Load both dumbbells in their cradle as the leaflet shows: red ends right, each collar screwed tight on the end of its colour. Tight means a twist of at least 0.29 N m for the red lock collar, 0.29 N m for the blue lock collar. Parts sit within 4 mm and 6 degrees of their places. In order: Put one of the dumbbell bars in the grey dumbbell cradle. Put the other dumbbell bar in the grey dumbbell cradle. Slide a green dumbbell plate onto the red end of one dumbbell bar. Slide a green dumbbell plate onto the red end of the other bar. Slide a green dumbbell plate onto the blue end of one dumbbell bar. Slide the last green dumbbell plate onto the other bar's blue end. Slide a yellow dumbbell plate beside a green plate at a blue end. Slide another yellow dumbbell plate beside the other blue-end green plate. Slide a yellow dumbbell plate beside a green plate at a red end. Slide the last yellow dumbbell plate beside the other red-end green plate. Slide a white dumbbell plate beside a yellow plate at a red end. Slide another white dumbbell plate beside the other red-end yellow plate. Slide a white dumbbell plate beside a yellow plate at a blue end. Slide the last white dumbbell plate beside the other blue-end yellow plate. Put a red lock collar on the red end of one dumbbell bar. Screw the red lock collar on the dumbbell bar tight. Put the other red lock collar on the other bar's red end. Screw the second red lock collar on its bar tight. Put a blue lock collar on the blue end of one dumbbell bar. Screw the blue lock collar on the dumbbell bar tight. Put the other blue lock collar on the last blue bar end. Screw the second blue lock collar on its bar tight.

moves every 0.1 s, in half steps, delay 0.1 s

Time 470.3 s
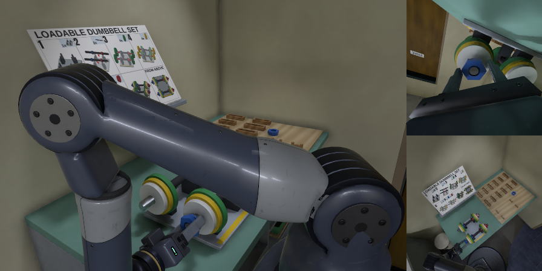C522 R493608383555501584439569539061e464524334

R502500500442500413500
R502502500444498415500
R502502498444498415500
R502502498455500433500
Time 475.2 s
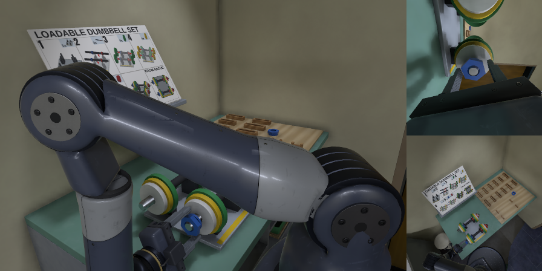C522 R494607384555501584471407520061e464523334

R504502501444500417500
R504502501444498413500
R502500500444498413500
R502500498442498413500
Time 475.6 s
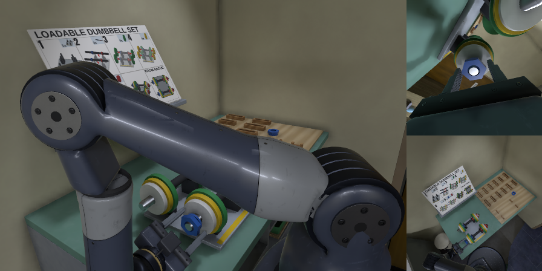C522 R494607384555501583428451548061e464523335

R502502498442500415500
R502502500444500415500
R502502500442498413500
R502502500442498413500
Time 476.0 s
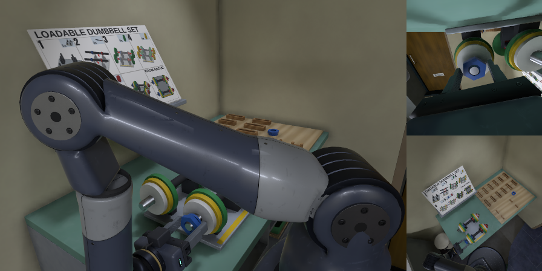C522 R494607384555501583419526553061e464523335

R502502500442498413500
R502502500442498413500
R502502500444500415500
R502500500442500413500
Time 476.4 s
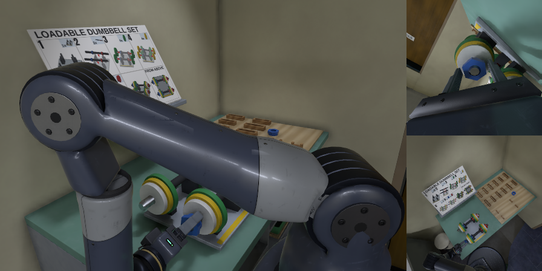C522 R494607384555501584458587526061e464523334

R502500500442498413500
R502502498447498419500
R502502498467500451500
R502502500489500482500
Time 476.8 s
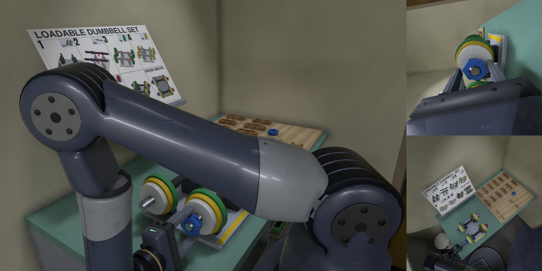C522 R494607384555501584520597486061e464524334

hold
R504502501500500500460
R504500501500500502460
R502500500500500502460
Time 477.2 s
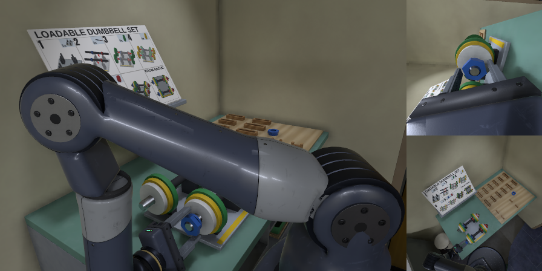C522 R494607384555500583528594481061e464524334

R502500500500500500460
R500500500500500500490
R502500500500500500490
R502500500500500500490
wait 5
R502500500525500536500
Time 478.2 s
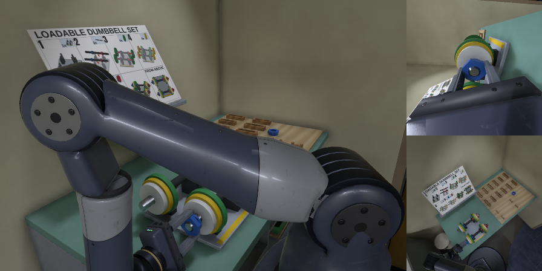C522 R494608384555501583528594480046e464524334

R502500500550500574500
R500500502558502587500
R500500500558502587500
R502498500557502589500
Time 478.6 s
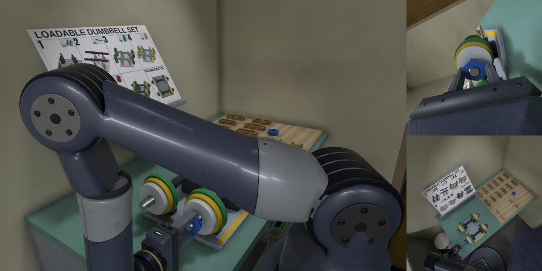C522 R494608384555501583486599508046e464524335

R502498500557500589500
R502498500558500587500
R502498500558500587500
R504498501558500587500
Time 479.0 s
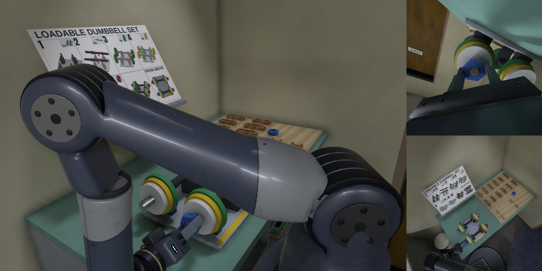C522 R494608384555501583432558545046e464524335

R504498499557502589500
R504498499558502587500
R504498499558502587500
R504498499558502587500
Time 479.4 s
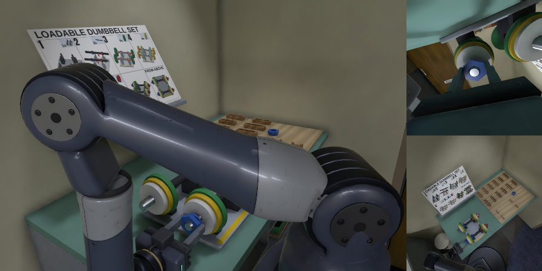C522 R494608385555501584418483554046e464524335

R504498499558502587500
R504498499558504587500
R504498499553504581500
R504498499533502551500
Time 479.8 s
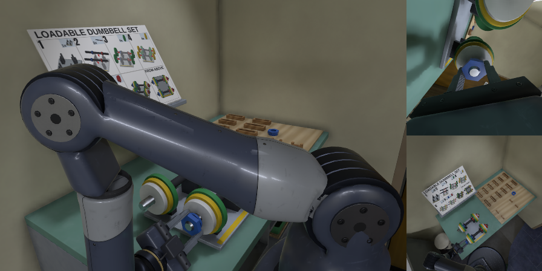C522 R494608385554501584452418532046e464524335

R504498499511502520500
hold
hold
R502502500500500500500
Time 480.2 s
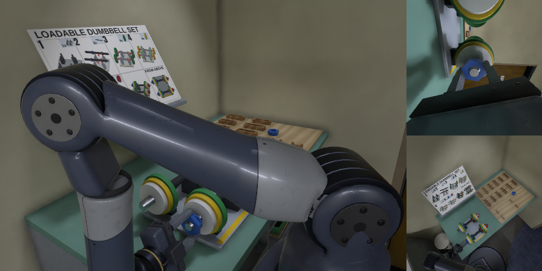C522 R494608385555501584472406519046e464524335

hold
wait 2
R502502500500500500515
hold
hold
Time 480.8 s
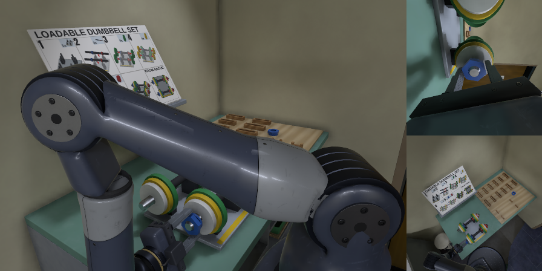C522 R494608385555501584472406519056e464524335

hold
R504500499490500486500
R504498499469500453500
R502498498450500426500
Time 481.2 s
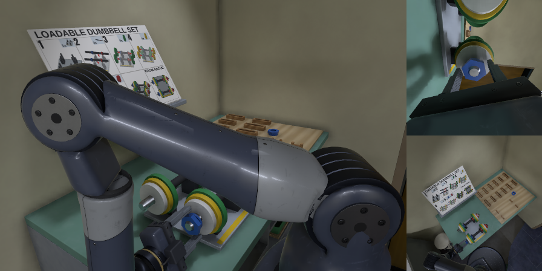C522 R494608385555501584464410524061e464524335

R502500498444500415500
R502502500442500413500
R502502500442500413500
R504502501442498413500
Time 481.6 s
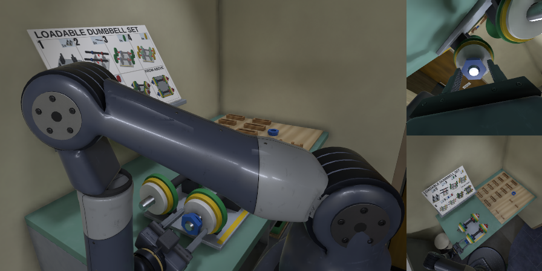C522 R494607385555501583422465552061e464523335

R504502499442498415500
R502502498442498413500
R502500500444498413500
R502500500442498413500
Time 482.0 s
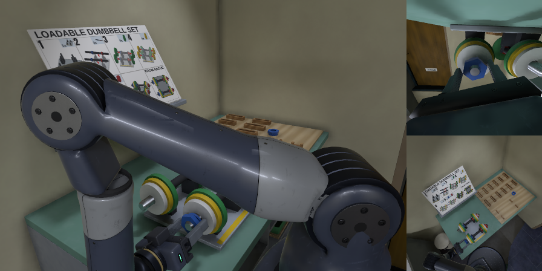C522 R494607384555501584424542550061e464523335

R502502500442500415500
R502502500442500413500
R502502500444498413500
R502502500442498413500
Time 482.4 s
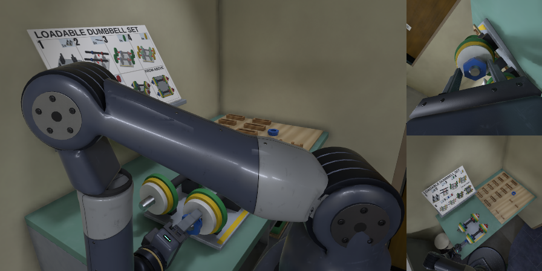C522 R494607384555501583470594519061e464523335

R502502500442498415500
R502500500450500426500
R502500500474500460500
hold
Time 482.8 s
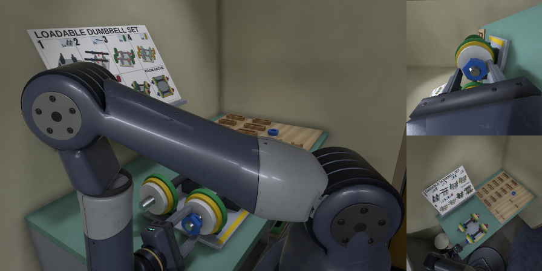C522 R494607384555501583526595482061e464523335

hold
R504502499500500500460
R504502499500500500460
R502502500500500500460
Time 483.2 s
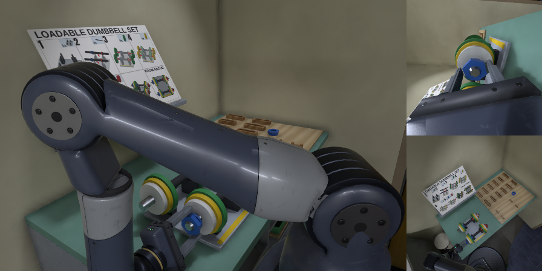C522 R494607384555501583528594481053e464523335

R502502500500500500460
R500500500500500502490
R500500500500500500490
R502500500500500500490
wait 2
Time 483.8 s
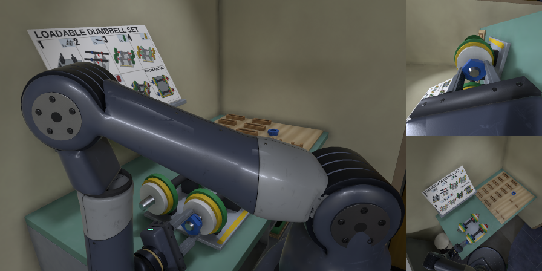C522 R494608384555501583528594480046e464523335

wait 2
R502500500525500536500
R502500500550500574500
R502500502558500587500
R502500502558500587500
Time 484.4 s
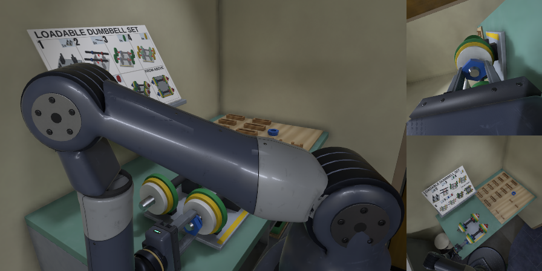C522 R494608384555501583493600503046e464524335

R502500502558502587500
R502498500558502587500
R502498500558500587500
R502498500557500589500
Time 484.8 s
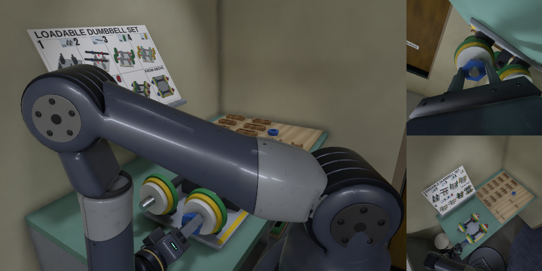C522 R494608385555501583443573537046e464524335

R502498500556500587500
R502498500558502587500
R502498500558502587500
R502498500559502590500
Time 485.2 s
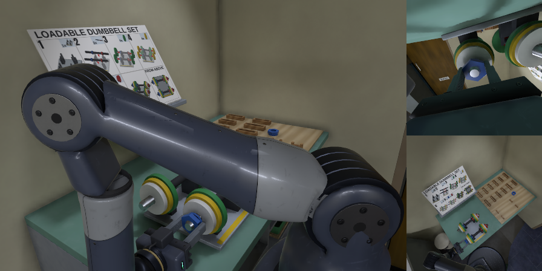C522 R494608385555501584417493555046e464524335

R504498499558502587500
R504498499558502585500
R504498499558504587500
R504498499552504583500
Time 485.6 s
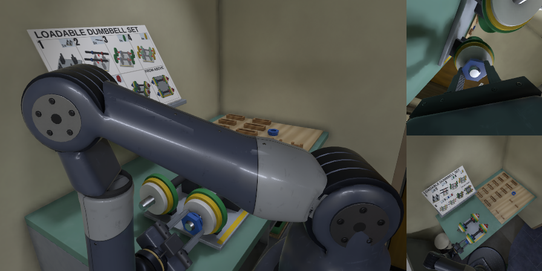C522 R494608385554501584445425536046e464524335

R504498499533502551500
R504500499511502520500
R504500499501502504500
hold
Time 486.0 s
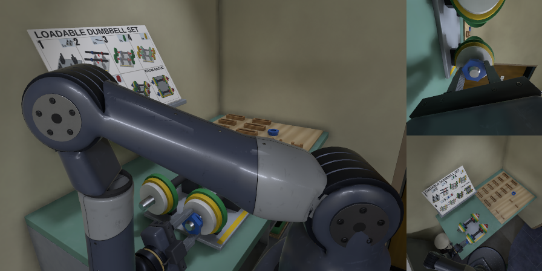C522 R494608385554501584472406519046e464524335

R504500499498502500515
hold
R502502498
hold
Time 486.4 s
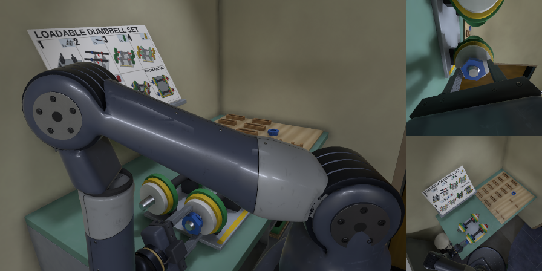C522 R494607385555501584472406519061e464524335

R502502500497500495500
R502502500477500464500
R502502500454500430500
R502502500444498415500
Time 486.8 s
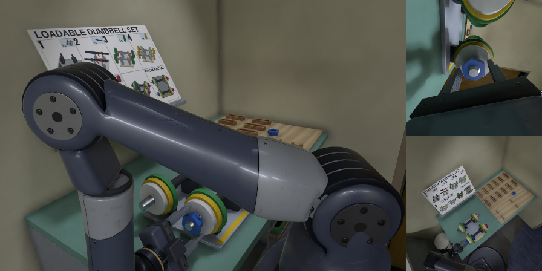C522 R494608385555501583456415530061e464524336

R502502500442498413500
R502502500442500415500
R502502500442500415500
R502500500442498413500
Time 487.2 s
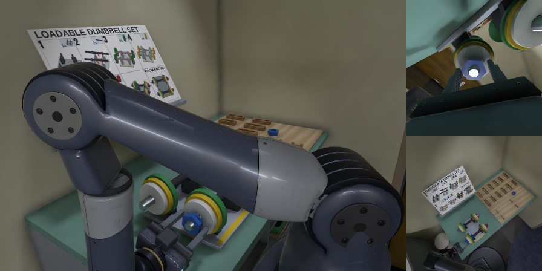C522 R494608385555501583419478554061e464524336

R502500500442498413500
R504502501442498413500
R504502501442498413500
R502502498442498413500
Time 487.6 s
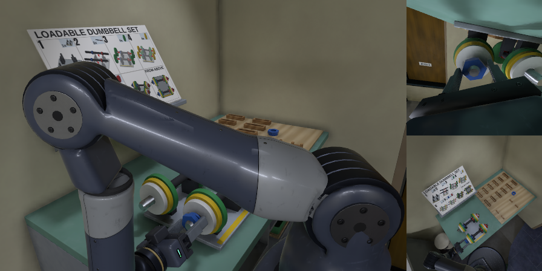C522 R494608385555501583425545549061e464523336

R502502498444498413500
R502502500444498413500
R502500500442500413500
R502500500442500415500
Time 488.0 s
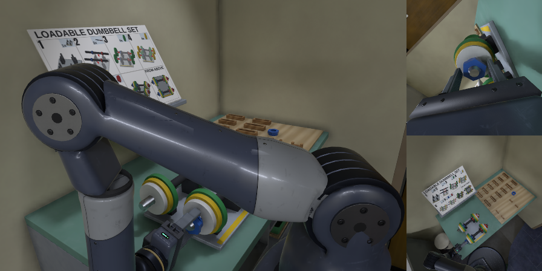C522 R494608385555501584481598512061e464524335

R502502500445500419500
R502502500467498449500
R502502500489500482500
R502502498498500498500
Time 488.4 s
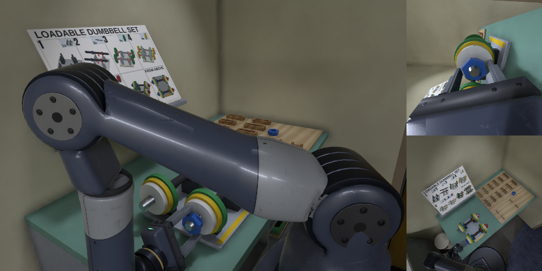C522 R494607385555501584528594481061e464524336

R502502500500500500460
R502500500500500502460
R502500500500500502460
R502500500500500500460
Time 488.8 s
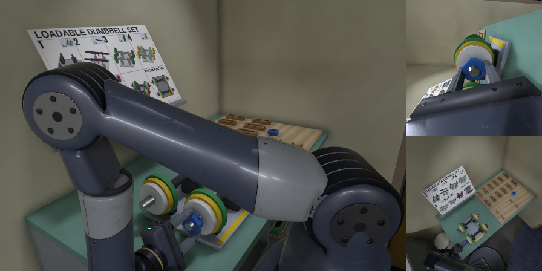C522 R494608385555501583528594480048e464524336

R502500500500500500490
R502500500502500500490
R502500500502500500490
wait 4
R502500500525500536500
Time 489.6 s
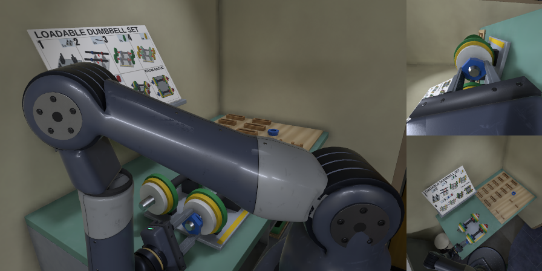C522 R494608385555501583527594480046e464524336

R502500500548500572500
R504500501558500585500
R502500500558502587500
R502500500558502587500
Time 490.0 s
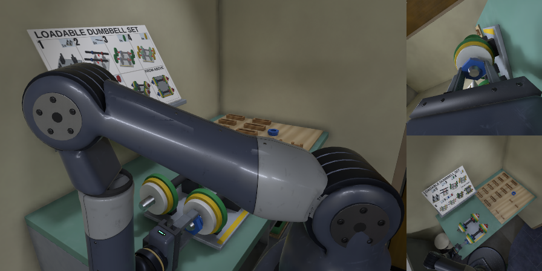C522 R494608385555501584478597514046e464524336

R502500500558502587500
R502500500558502587500
R504500501557502589500
R504500501556502587500
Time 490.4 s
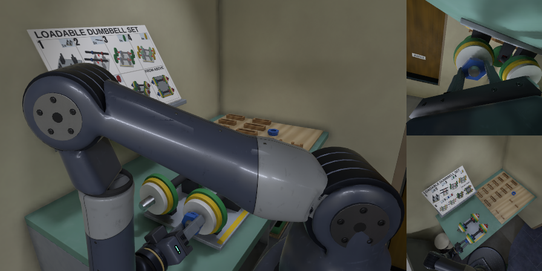C522 R495608385555501584427550547046e464524336

R502500500558502587500
R502500500558502587500
R502500500558502587500
R502500500558502587500
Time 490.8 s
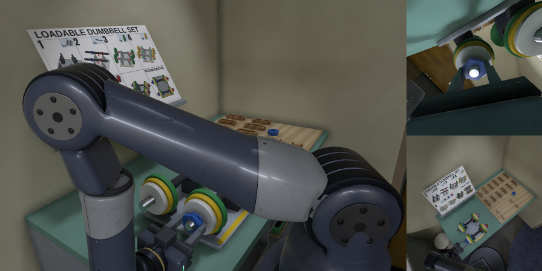C522 R495608385555501584419474553046e464524336

R502500500557502589500
R502500500555502589500
R504500501552502583500
R502500498533502551500
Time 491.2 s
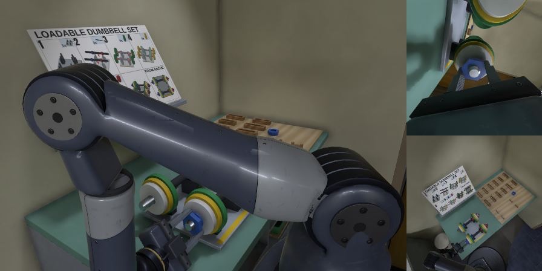C522 R495608386555501584458414528046e464524336

R502500498511502520500
hold
hold
R502500498498500502515
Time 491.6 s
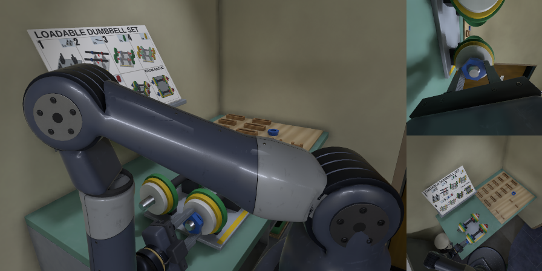C522 R495608386555500584472406519046e464524336

hold
hold
R502502500500502500500
R502502500497500493500
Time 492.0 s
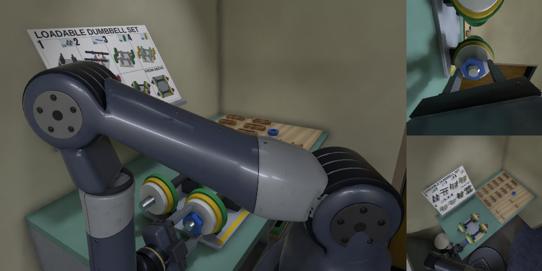C522 R495607385555501584473406519061e464523336

R502502500475500464500
R502502500453500432500
R502502500446498417500
R504502501444498413500
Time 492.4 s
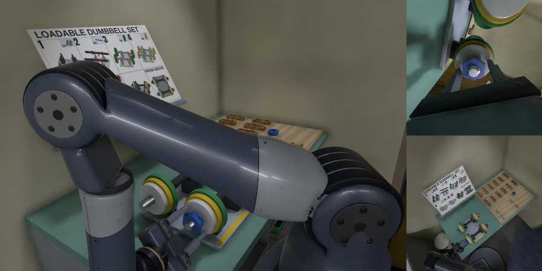C522 R495607385555501583443427539061e464523336

R504502501442500413500
R502502500442500413500
R502500500442498413500
R502502500442498413500
